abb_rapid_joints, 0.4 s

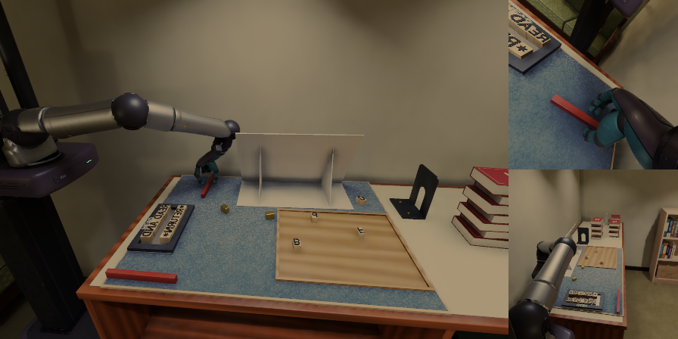R joints -1 81 56 52 -38 93 -138, 547 221 35, 9 0 -100, -100 2 -9, 35, tips 15 23 125, 23 72 126, 6 74 126, -10 41 66, -21 39 59. Torso joints 721. Base. Camera 825 -684 544, -9 89 -44, 100 10 -1
MoveAbsJ [-0.6,80.8,55.6,52.0,-38.0,93.5,-137.9], vmax, fine, tool0;
g_MoveTo 35.1;
Set_thumb [14.5,22.9,124.5];
Set_index [23.3,71.9,125.9];
Set_middle [6.0,74.1,125.5];
Set_ring [-9.6,40.6,65.6];
Set_little [-21.3,38.6,59.4];
Set_torso [721.3];
Set_base [0.0,0.0,0.0];

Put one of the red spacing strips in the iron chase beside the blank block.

MoveAbsJ [-0.5,80.9,55.5,52.0,-37.8,93.3,-137.6], vmax, fine, tool0;
g_MoveTo 21.6;
Set_thumb [15.6,32.7,122.5];
Set_index [23.3,63.2,124.8];
Set_middle [6.0,66.8,124.5];
Set_ring [-9.6,40.6,63.6];
Set_little [-21.4,39.7,57.4];
Set_base [0.0,-0.1,0.0];
